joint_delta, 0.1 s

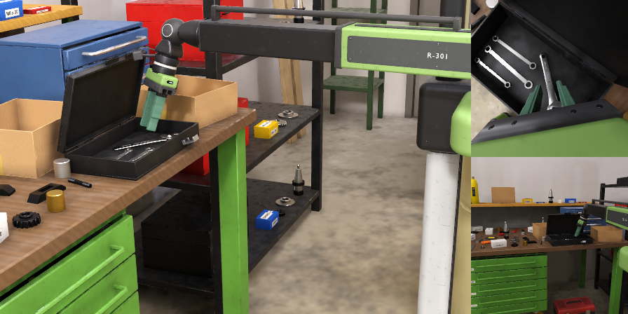R joints 97 360 17 -79 -62, 8 -931 64, 26 -23 -94, -61 -79 2, 36. Torso joints 684. Camera 1653 73 606, -86 -39 -32, -41 91 -3

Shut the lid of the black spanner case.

R502482512529472500
